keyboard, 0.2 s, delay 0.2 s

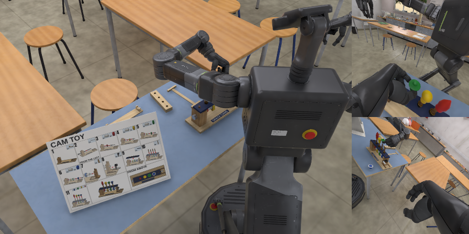R 729 824 1299, -4 100 -8, -90 0 43, 24, tips 15 27 124, 24 66 126, 6 66 126, -10 40 66, -22 40 60. L 206 940 1157, -5 68 -74, -100 1 7, 7, tips 16 -30 124, 16 -61 126, 7 -43 67, -10 -41 60, -21 -40 54. Base. Camera 1878, 0 72 70, 100 0 0

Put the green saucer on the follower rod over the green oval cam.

L> d1 f8 s1 k1 x7
